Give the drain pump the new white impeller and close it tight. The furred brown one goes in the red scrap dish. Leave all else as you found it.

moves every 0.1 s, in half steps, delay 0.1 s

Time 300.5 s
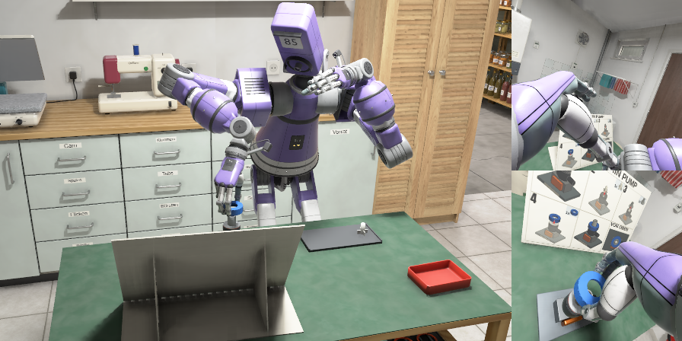C522 R487670593500600500459500409051t517513624i524581625m506579625r490543556e441595660 L542591626413541472492544590095t515512623i521394624m504394625r487393622e618649657

Rt499513499
Li501500500m501500500r500516501
Li502500500r500543492
Lm502500500r502563465
Li502500500r503549448
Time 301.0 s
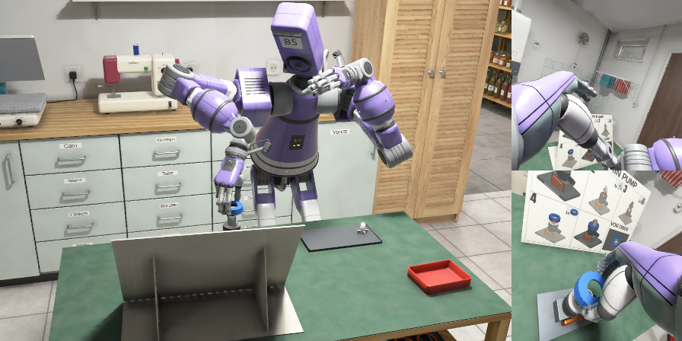C522 R487670593500600500459500409051t515513625i524581625m506579625r490543556e441595660 L542591626413541472492544590095t515512623i522395624m505394625r487423619e618649657

Lr503524456
hold
Lr500501493
R497500499 L499502498t500499501i500501501m500502500r500499496
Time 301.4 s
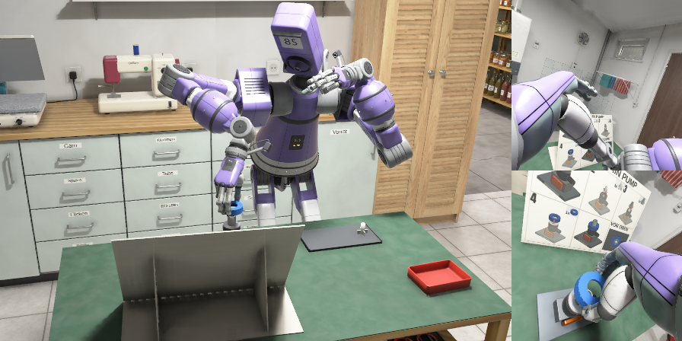C522 R487670593500600500459500409051t515513625i524581625m506579625r490543556e441595660 L542591626413541472492544590095t515512623i524395624m506394625r490461569e618649657

R478496487500502500500 L492514475508506499500e517492504
R452492471500506500500e484516513 L483528445518514497500i500504501e519488504
R432488458500510500500 L478538421526518496500t500497501m500503500e504490499
R419488452500512500500 L474544411530520495500t500495501i500499500m500502500e502480493
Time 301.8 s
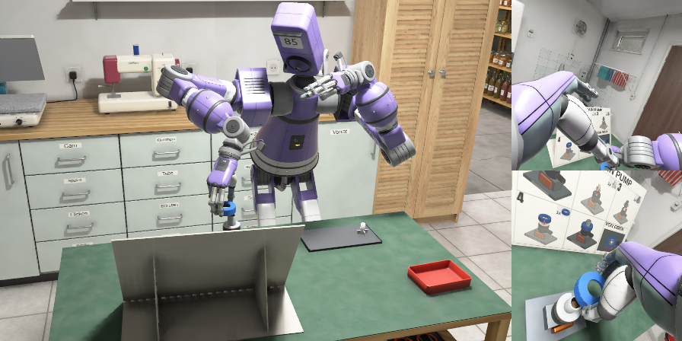C522 R480668589500600500456500410051t515513625i524581625m506579625r490543556e440597661 L539595618412544482499536593095t515511623i524400626m506396625r490459566e620648658

R416488449500512500500 L473548408530522495500t500494501i500497499m500501500e502466489
R411492449500512500500 L473550403531522497500t500489502i500499499m500503500r500500499e501452485
R412496446498512501500 L472550401531522497500t500497500i500499499m500504500r499500500e490438480
R413502448498512501500 L473548403531520497500t500498500i500499499m500505500e462442474
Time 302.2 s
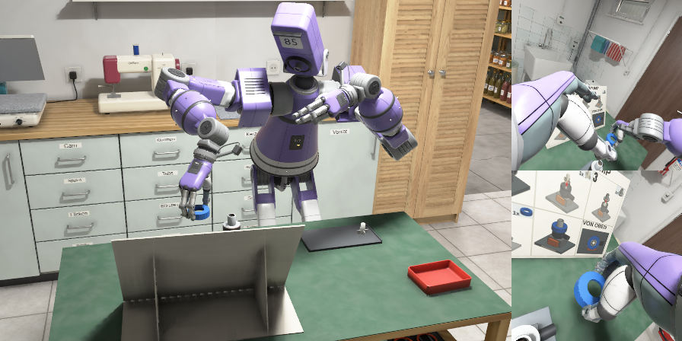C522 R462666578500600501448501414051t515513625i524581625m506579625r490543556e438599663 L533605600413549508516513598086t515502625i523403627m506399625r490459566e620641655

R417508451498510501500 L473552410530518495500t500500499m500505500
R424512454498510501500 L469556420526516494500m500504500
R424516453498510501500 L461568434521512494500t500497500i501502498m500505500r501500500
R421522451498512501500 L455584451516508492500t500493501i500495499r501500499e427472488
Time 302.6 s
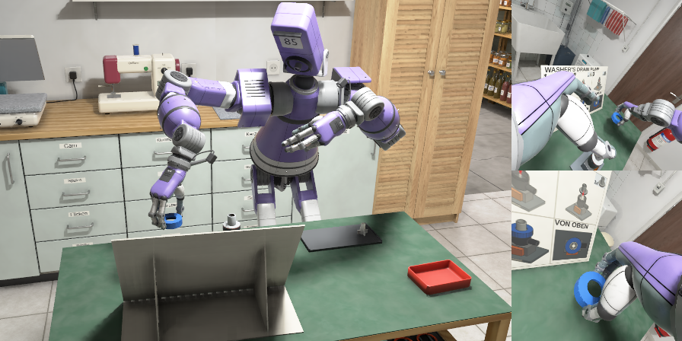C522 R445668567501600500442501419051t515513625i524581625m506579625r490543556e440601659 L527617582418548530530492595081t515501624i523404627m506404625r489459566e608630650

R424522453498512501500 L453594473507502491500t500484501i500501500m500507500r500500497e464490495
R433520460499510503500 L455596496498496490500t499500500i500497499m500501500r500501500e503516503
R455512472 L458598519492490490500i500504499r500500501e533542507
R482504488498502501500 L457596534488486492500t500503499i500498499m501500500e544554513
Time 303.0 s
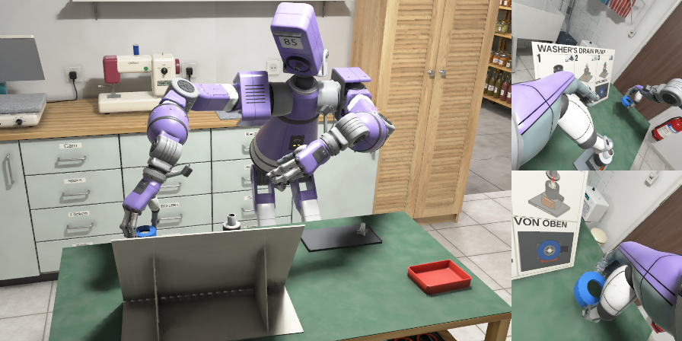C522 R429673558500600500436500423051t515513625i524581625m506579625r490543556e445606652 L518637578421552532530487594070t515493625i523406628m506409625r490460565e599629648

L458594542486486492500t501488500i500499500m500506500r500499498e538554515
R500500500 L458594546484486493500t500502500i500496499m500499500r500500501e529548514
L461590543486488492500i500501499r500500501
L465576537489490494500i500503498
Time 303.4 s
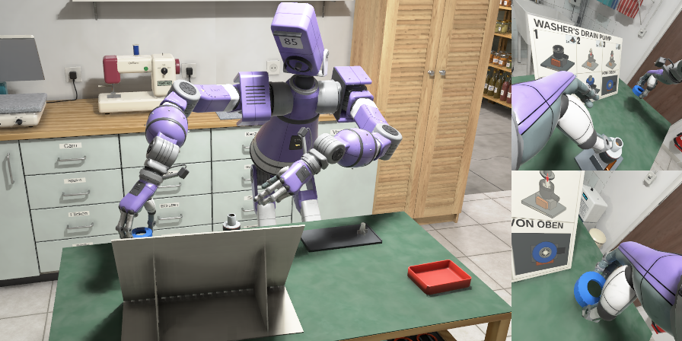C522 R428673557500600500436500423051t515513625i524581625m506579625r490543556e447607650 L509657587422560518519495598070t515492625i523403627m506410625r490460565e607639651

Rt502513498 L475552525492492495500i500501499
L489524511i500503500
Lt501492500i500503501m500505500r500500499
L502500499500500500500t501500500i500502500m501500500
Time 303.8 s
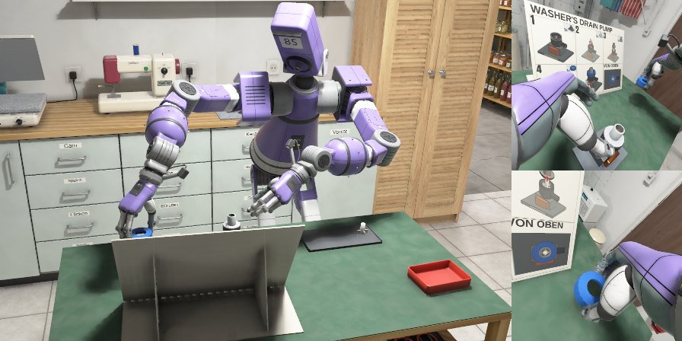C522 R428673557500600500436500423051t516513624i524581625m506579625r490543556e447607650 L505666591423562512515500599076t514499625i523406626m506408625r490459566e607645653

Lt501496500i500502500m500503500
Lt500504499i501500499m500497500
L491506499t500498500i501503500m500504500r500500501
L475520501i500504500m500503500
Rt499513499 L461532504t500495500i500506500m500505500
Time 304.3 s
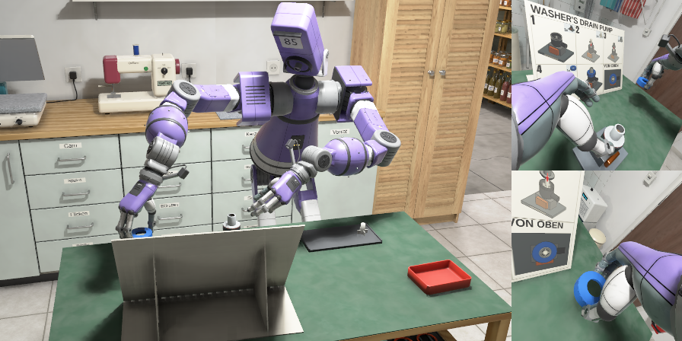C522 R428673557500600500436500423051t517513624i524581625m506579625r490543556e447607650 L504667591423562512515500599072t515496624i524409625m506409625r490459566e606646653

L455534507m500505500
L457532504t500492500i500508500m500510500e463506499
L459534505t500499500i500502500m500503500e466496496
L465528503t500495500i500503500m500502500r500500498e470490495
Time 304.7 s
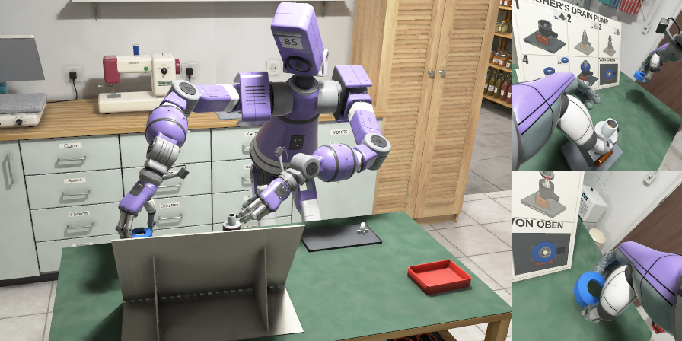C522 R428673557500600500436500423051t515513624i524581625m506579625r490543556e447607650 L495674592423562512515500599059t515491625i524415625m506417625r490459566e599648653

L469524503t499500500i500502500m500502500r500501500e474488495
L478516504t500494500i500508500m500509500e481490496
L492508501t500489500i500512500m500512500r500500501e493494498
L498502501498500501500t500489500i500512500m500512500
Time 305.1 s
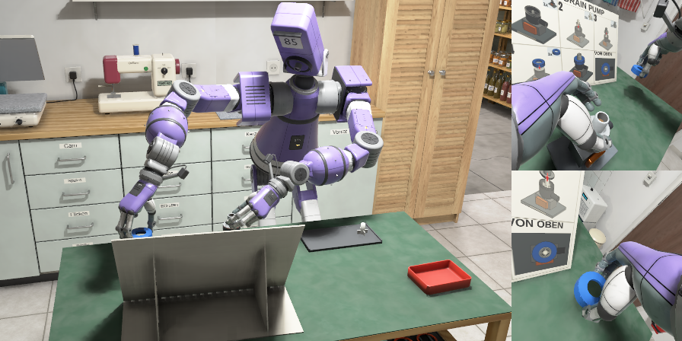C522 R428673557500600500436500423051t515513624i524581625m506579625r490543556e447607650 L489679592423562512515500599051t515488625i524420625m506422625r490460566e593646652

Lt500489500i500512500m500512500
Lt500489500i500512500m500508500
Lt500489500i500506500m500506500
Rt502513498 Lt500495500i500505500m500504500
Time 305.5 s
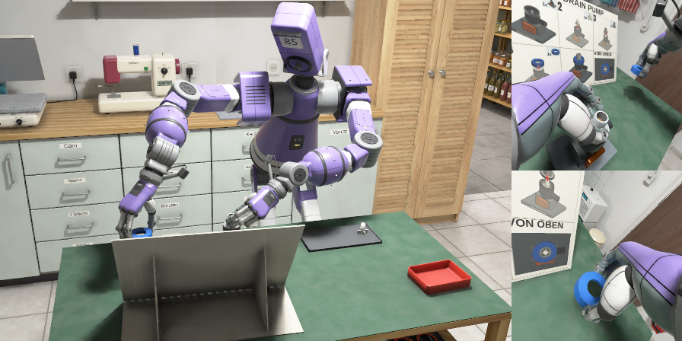C522 R428673557500600500436500423051t515513624i524581625m506579625r490543556e447607650 L489679592423562511515501599023t515474625i524435626m506436626r490460566e593646652

L500488500t500497499i499502499m500503499r500500499
L500466500t500494497i499505498m500505497r500500497
L511448502500496500500t501493497i499504498
L534440506502486499500t501490497i500505499m500505498r500500497
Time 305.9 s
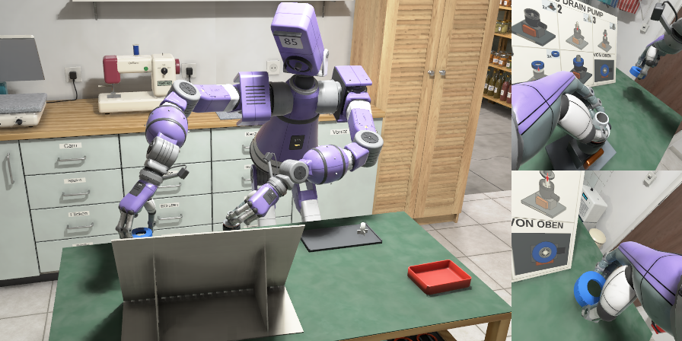C522 R428673557500600500436500423051t516513624i524581625m506579625r490543556e447607650 L489676593423562511515501599019t515473625i524438625m507438625r490460565e594645651

L560456511502476499500r500500497e560500505
L577492515500468500500e569526516
L581532516500466500500m499505499r500500497e565550528
Rt500513499 L572566515500472500500e551566536
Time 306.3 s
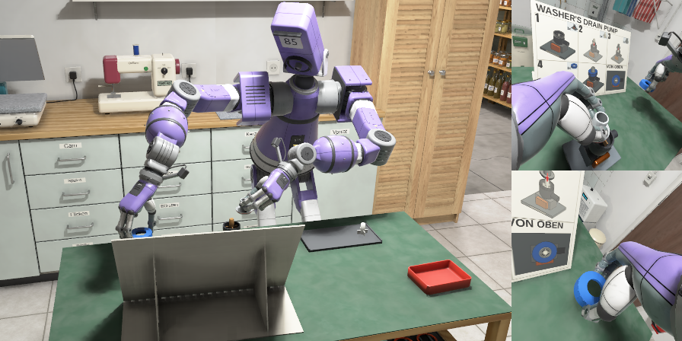C522 R428673557500600500436500423051t516513624i524581625m506579625r490543556e447607650 L500668594422563499499500600018t515473624i524439626m507439625r490460562e605646653

L563588512500478500500r500499497e538570543
L558598512500480500500e531570546
L544590509500484500500e519560542
L526584507502490499500r500499499e507550534
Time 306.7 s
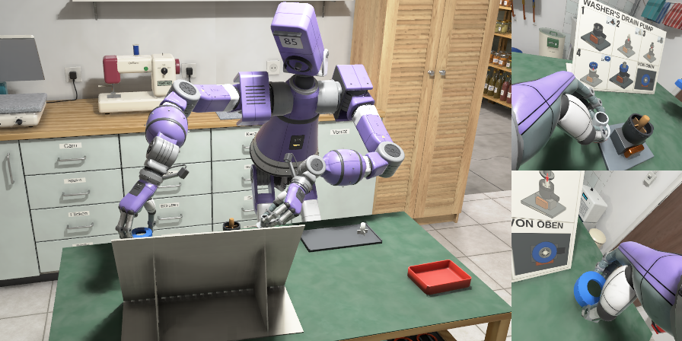C522 R428673557500600499436500423051t516513624i524581625m506579625r490543556e447607650 L515684596423562484480501598018t515473624i524439626m506439626r490459558e614660661

L510556503e499530520
L503530501500498500500e499514509
Le499502503
hold
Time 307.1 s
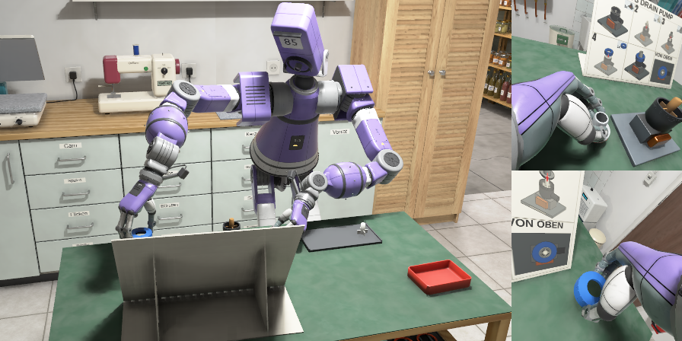C522 R428673557500600500436500423051t516513624i524581625m506579625r490543556e446607650 L518697597424562481476500597018t515473624i524439626m506439626r490458557e615667666

hold
L499512498500500496500
L499522496500500494500t500493499i499504499m500504499
L499516498t500498500i500501500m500501500
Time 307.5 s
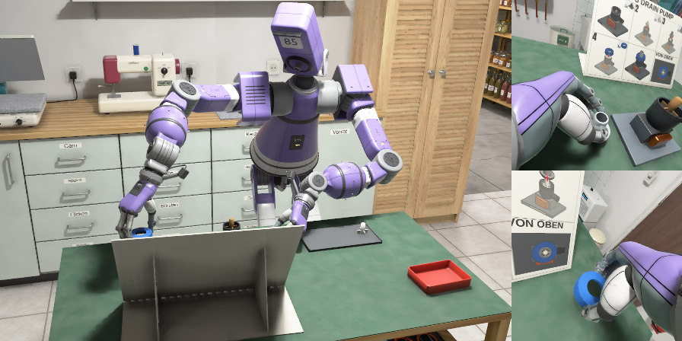C522 R428673557500600500436500423051t516513624i524581625m506579625r490543556e447607650 L518698597425563481475500597018t515473624i524439626m506439626r490458557e614667666

L500506500499500498500t500501500i500499500m500499500
Lt500501500i500498500m500498500
L500500500t500502500i500498500m500498500
Lt500502500i500497500m500497500
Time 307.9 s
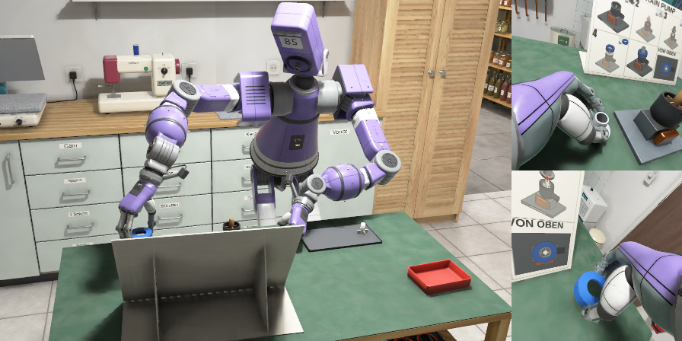C522 R428673557500600500436500423051t516513624i524581625m506579625r490543556e447607650 L518700596426565480475501597022t515475625i524437626m506437626r490458557e613668666

Rt499513498 Lt500505500i500493500m500493500r500500501
Lt500510500i500488500m500487500r500501505
Li500488500m500488500r500502506
Lt500505500r500502506
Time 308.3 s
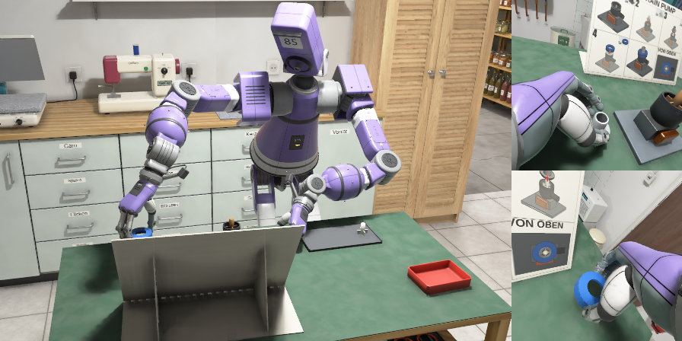C522 R428673557500600500436500423051t515513624i524581625m506579625r490543556e447607650 L518700596426565480475501597038t515481625i524428626m506428626r490459560e613668666

Li499497500r500501504
hold
L503496501
L515478505r500500501
L526456507498502501500t500501500i500498500m500499500
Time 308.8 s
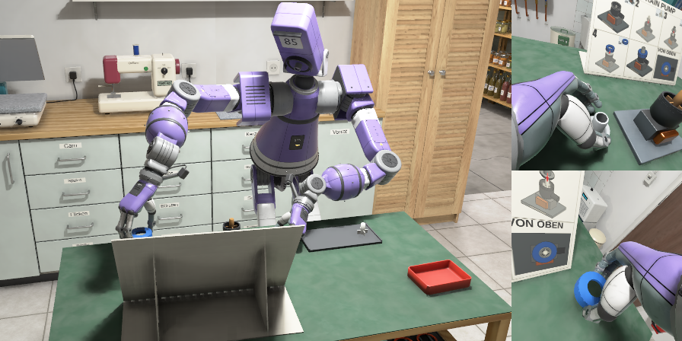C522 R428673557500600500436500423051t515513624i524581625m506579625r490543556e447607650 L518700597426565480475501597046t515484625i523423626m506423626r490460565e614668666

L526440505500506500500e536462488
Rt501513499 L511432500501510497500m500498500e527448476
L479430489500520496500t500506500i500495500m500494500e502432461
L448430477500530496500t500502500i500498500m500498500
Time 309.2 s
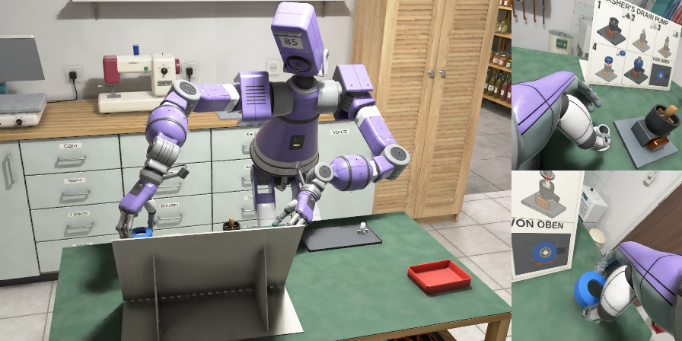C522 R428673557500600500436500423051t515513624i524581625m506579625r490543556e447607650 L522688598426565483479502598048t515485625i523421626m506422626r490460566e620661664

L431428471502536495500t500506500i500494500m500494500
L429432472504536494500t500502500i500498500m500499500
L439438475502532495500t500507500i500493500m500493500
L452450480500526496500t500509499i500492499m500491499
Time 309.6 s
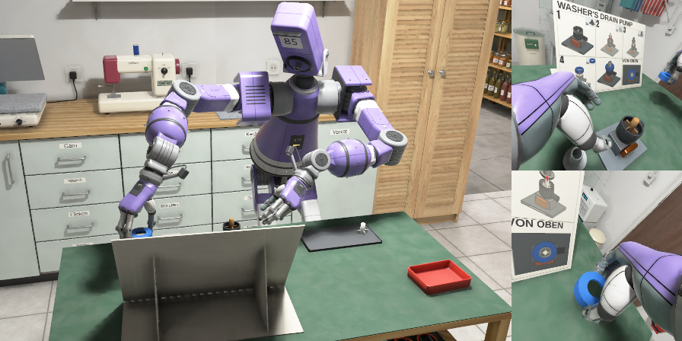C522 R428673557500600500436500423051t515513624i524581625m506579625r490543556e447607650 L510674593427568502503500600058t515490625i524416626m506416626r490460566e612643653

L473472487499514498500m500492499
L492490495t500505500i500496500
hold
Rt502514499
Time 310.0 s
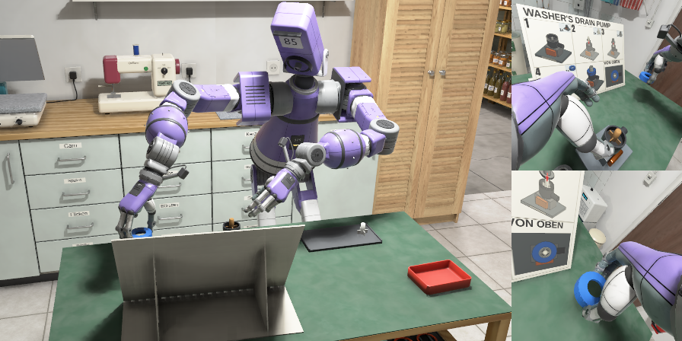C522 R428673557500600500436500423051t515513624i524581625m506579625r490543556e447607650 L503667591429569511515500599075t515498624i524408625m506408625r490460566e605635650

L498502501t500496500i500503500m500503500
L488512502i500504500m500505500
L478522504t500493500i500506500m500508500e482506498
L474528506i500509500m500505500
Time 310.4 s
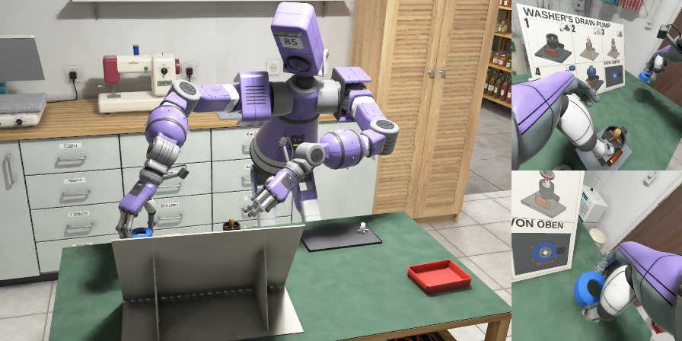C522 R428673557500600500436500423051t516513625i524581625m506579625r490543556e447607650 L502668591429569511515500599070t515496624i524410626m506410625r490460566e604635650

L474526504t500493500i500506500m500507500
L474528504t500490500i500509500m500510500
L472528505t500489500m500512500
L472528506t500490500i500511500m500512500
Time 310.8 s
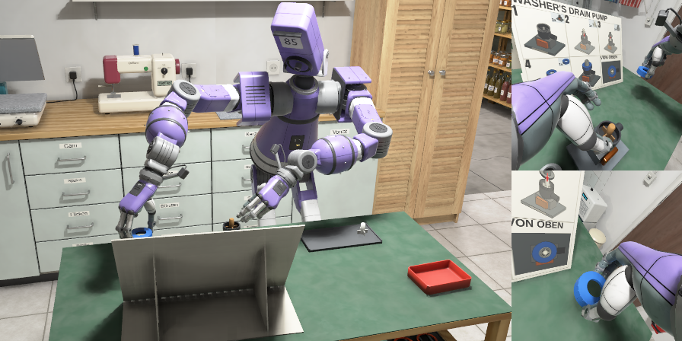C522 R428673557500600500436500423051t516513625i524581625m506579625r490543556e447607650 L496673592429569511515500599054t515489624i524419626m506419625r490460566e599638650

L472528505t500490500i500512500m500511500
L474526504t500490500i500512500m500505500
L477522502t500497500i500506500m500505500
L486514503t500496500i500506500m500505500
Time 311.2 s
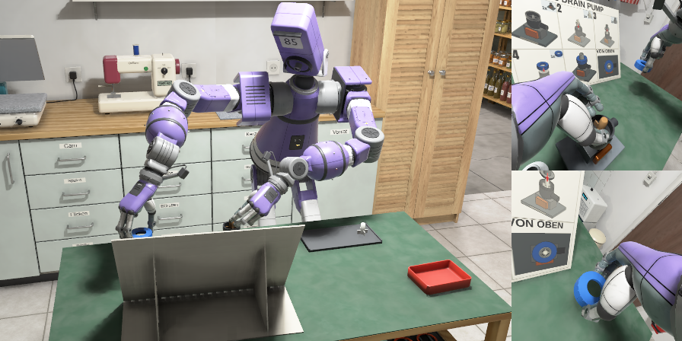C522 R428673557500600500436500423051t516513625i524581625m506579625r490543556e447607650 L491679593429569511515500599028t515476625i524432626m506433625r490460566e593642650

L496506501t500496500i500506500
L500502500t500495500i500506500m500505500
Lt500495500i500507500m500505500
Lt500495500i500507500m500505500
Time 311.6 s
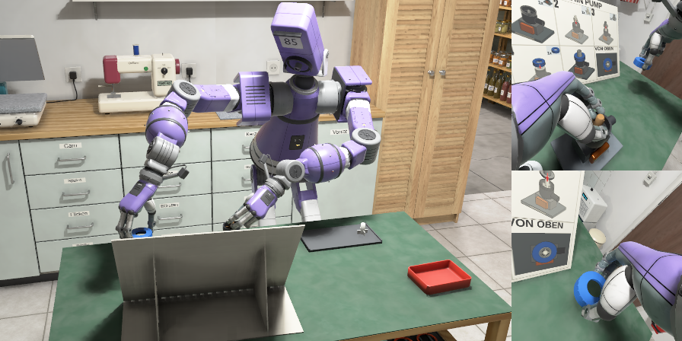C522 R428673557500600500436500423051t516513625i524581625m506579625r490543556e447607650 L489681593429569511515500599017t515471625i524440626m506438625r490460566e591643651

Lt500495500i500503500m500505500
Lt500494500i500501499m500506500
L501496502t500498499i499502498m500502499
L501478502t500495498i499507498m500503498r500500499
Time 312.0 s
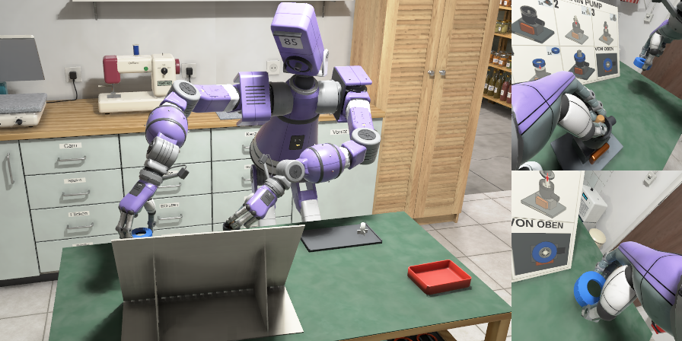C522 R428673557500600500436500423051t516513625i524581625m506579625r490543556e447607650 L489681593429569511515500599009t515467625i524442626m507442626r490460566e591643651

Rt500513498 L504458499r500500497e510472494
L527450492500496500500e529468493
L556458485500492500500t501494499i499504499r500500497e550476496
L584476478500488500500r500499498e567488502
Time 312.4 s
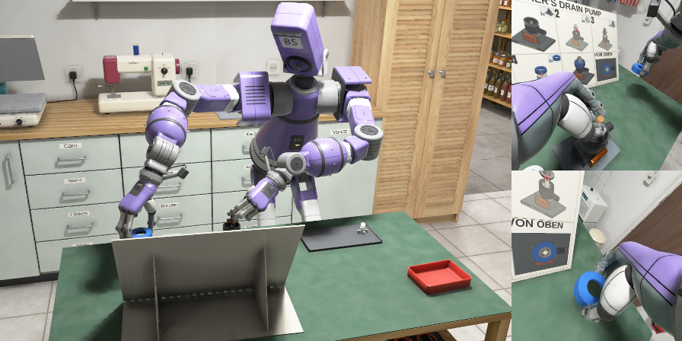C522 R428673557500600500436500423051t516513624i524581625m506579625r490543556e447607650 L491674592429569510514500599008t514468625i524445626m507442625r490460564e594639650

L599492474500486500500i499503499r500499498e576498509
L607502471500484500500e576502513
L605504472500484500500e571502517
L605502472500484500500e570500520
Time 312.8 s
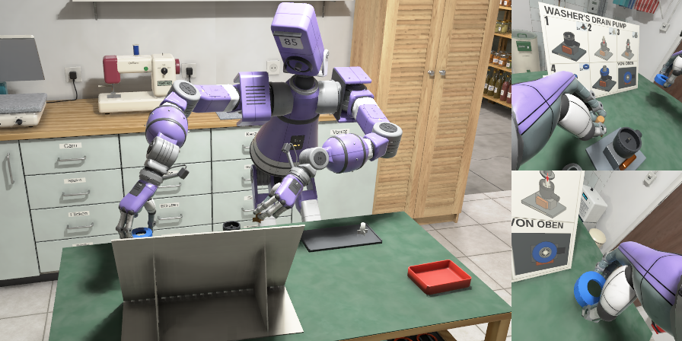C522 R428673557500600500436500423051t516513624i524581625m506579625r490543556e447607650 L511671587428569502503501600008t514467625i524445626m507442625r490459561e610638651

L603502473502484499500e564500522
L604502470502484499500e561498524
L604502470500484500500e554496524
L607502471500482500500e556494528
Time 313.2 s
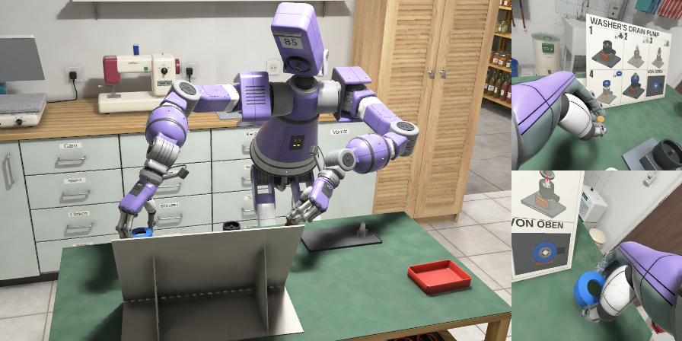C522 R428673557500600500436500423051t516513624i524581625m506579625r490543556e447607650 L533671580428570494491500600008t514467625i524445626m507442625r490459561e624638656

L603502473500484500500e549494526
L607504471500484500500e544496526
L606502469500484500500e540494525
L606502469500482500500t502494498r500500499e537494524
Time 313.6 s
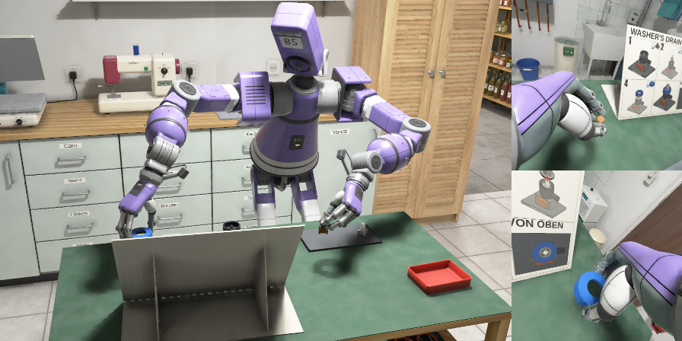C522 R428673557500600500436500423051t516513624i524581625m506579625r490543556e447607650 L556672574430570485479500598008t514467625i524445626m507442625r490459561e635637662

L604504470500482500500e532494522
L603508473500482500500e528498521
L604512475500480500500e522502519
L606522476500478500500e520506518
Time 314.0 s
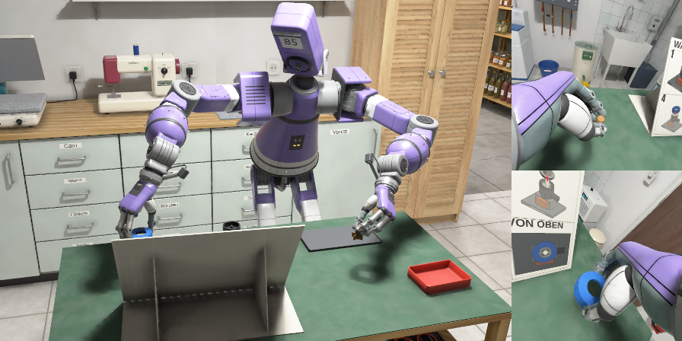C522 R428673557500600499436500423051t516513624i524581625m506579625r490543556e447607650 L578673567432569476467500594008t515467624i524444626m507442625r490459560e642635666

R500500500 L603526477500478500500e517506515
L603532477500476500500
L599534479500476500500
L600540480500474500500
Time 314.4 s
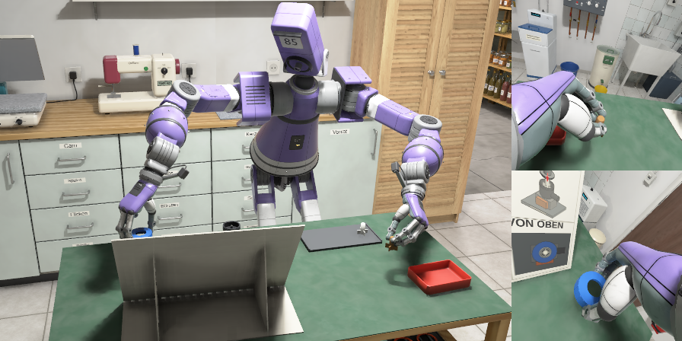C522 R428673557500600500436500423051t516513624i524581625m506579625r490543556e447607650 L601678562437569465452500588008t515467624i524444626m507443625r490459560e645637670

L596542482500474500500
L584540484499478498500
L566528487499482498500t501493498e494508496
L538516492t501494499
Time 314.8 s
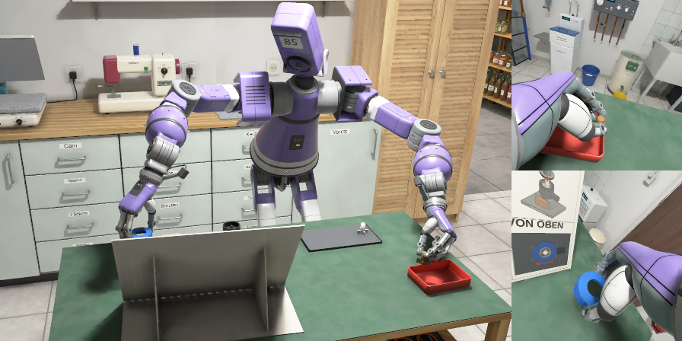C522 R428673557500600500436500423051t516513624i524581625m506579625r490543556e447607650 L621687557444569455437500578008t515467624i524444626m507443625r490459560e645641671

L514506497500496500500
hold
Lm499501499
L500502500
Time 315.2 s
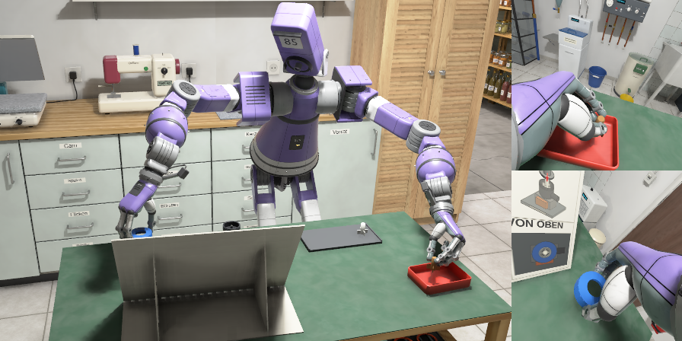C522 R428673557500600500436500423051t516513624i524581625m506579625r490543556e447607650 L626689556446569452434500575008t515467625i524444626m507443625r490459560e645642671

L502524495506500504500
L505544492509500507500
L503546492
L501534497501500502500t501495499i500503499m500501500
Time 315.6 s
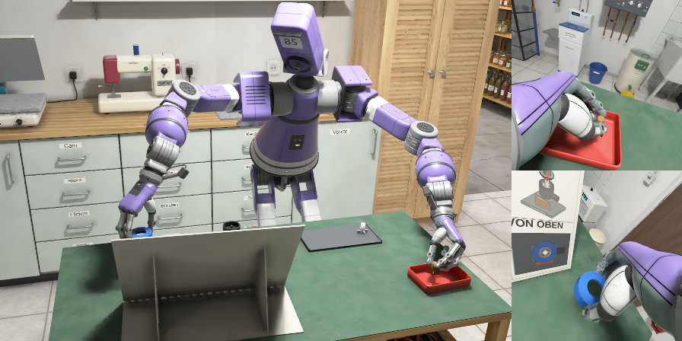C522 R428673557500600500436500423051t516513624i524581625m506579625r490543556e447607650 L626694556444570455434495575008t515467625i524444626m506442625r490459560e642643669

L500520500t500498500i500501500
Lt500501500i500499500m500499500
Lt500501500i499499500m500498500
Lt500502500i499498500m500497500
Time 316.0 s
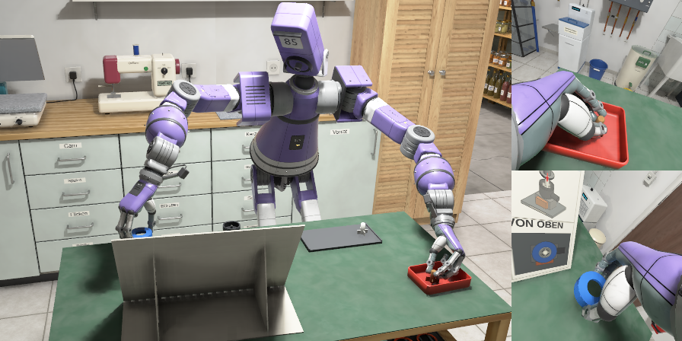C522 R428673557500600500436500423051t516513624i524581625m506579625r490543556e447607650 L627698555443569455434494575010t515468625i525444626m506442625r490459560e639646668

Lt500503500i500497500m500497500
L500500500t500505500i500493500m500494500r500500501
Lt500508499i500488499m500491500r500501503
Lt500505499m500493500r500501504
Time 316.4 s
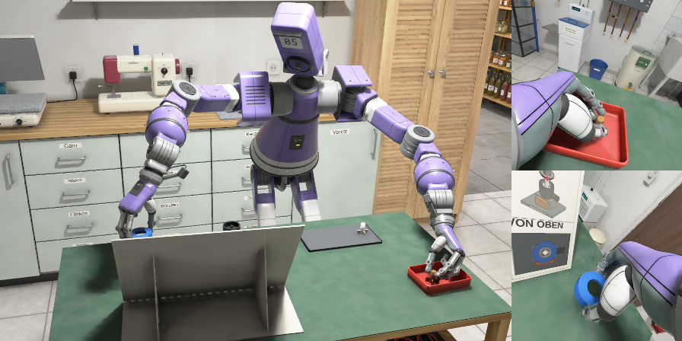C522 R428673557500600500436500423051t516513624i524581625m506579625r490543556e447607650 L626699555443569455434494575016t515471625i524440626m506438625r490459560e639646668

Li500494499r500500504
Lr500500503
L503496501
L512476508
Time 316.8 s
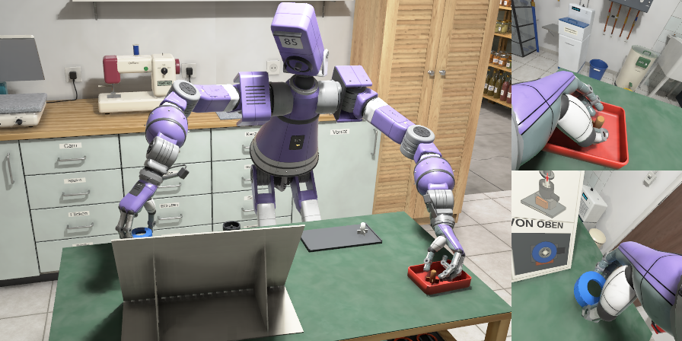C522 R428673557500600500436500423051t516513624i524581625m506579625r490543556e447607650 L627699555443569455434494575029t515476624i524431625m506431625r490460565e639646668

L521454520t500501500i500499500m500498500
L517446538500504500500
L504452554500508500500t500503500i500497500m500496500e561468551
L479474573499516498500t500504500i500496500m500496500e558478561
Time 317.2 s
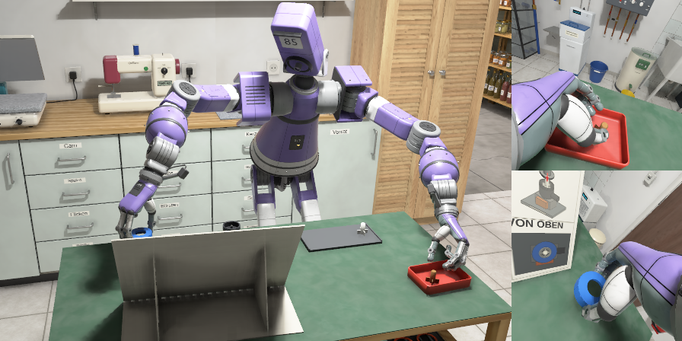C522 R428673557500600500436500423051t516513624i524581625m506579625r490543556e447607650 L630691560443569456434495575031t515476624i524430625m506430625r490460566e647642673

L455494588499522498500i500497500e553494570
L445506595497524499500t500505500i500495500m500496500e546500568
L442510598497524499500t500503500i500497500e541498566
L442510598500524500500t500506500i500494500m500494500
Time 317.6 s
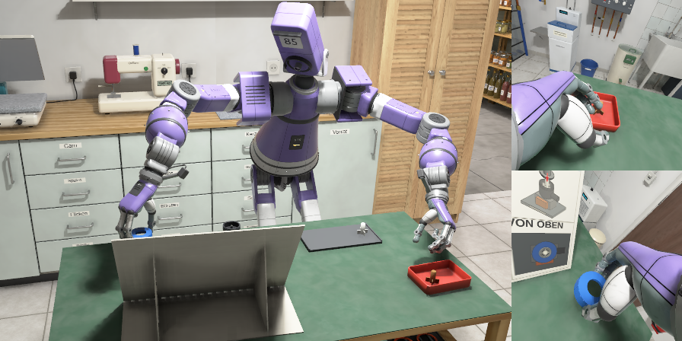C522 R428673557500600500436500423051t516513624i524581625m506579625r490543556e447607650 L622687577439570462445497583039t515480624i524426625m506426625r490460566e658639687

L442508598500524500500t500503500i500498500m500498500
L443508595500524500500t500507500i500494500m500494500
L441510596500526500500t500502500i500498500m500498500
L441510596499526498500t501507500i500493500m500493500
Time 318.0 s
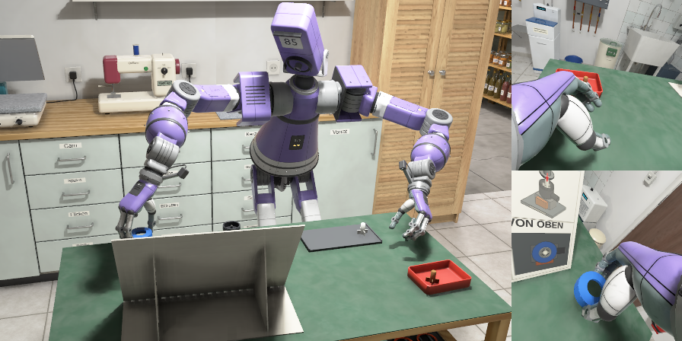C522 R428673557500600500436500423051t516513624i524581625m506579625r490543556e446607650 L610689598435570471459498591049t514486624i524421625m506421625r490460566e664639699

L444508593499524498500t501502500i500498500m500498500
L450506582500520500500t500507500i500493500m500493500
L458506568500518500500i500496500
L475504540t500504500m500496500
